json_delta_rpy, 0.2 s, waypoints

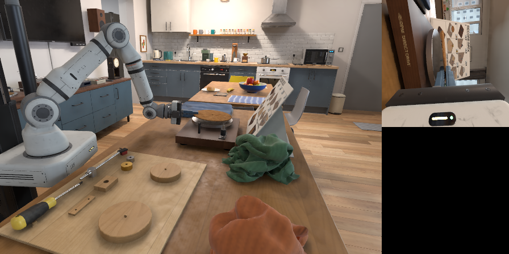R 624 302 89, 100 0 -5, 5 0 100, 3. Base. Camera 649 -790 401, -4 94 -33, 100 5 2

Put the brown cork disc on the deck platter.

{"arm": {"position": {"x": 0.1, "y": 0.1, "z": -1.0}, "grip": 0.00}}
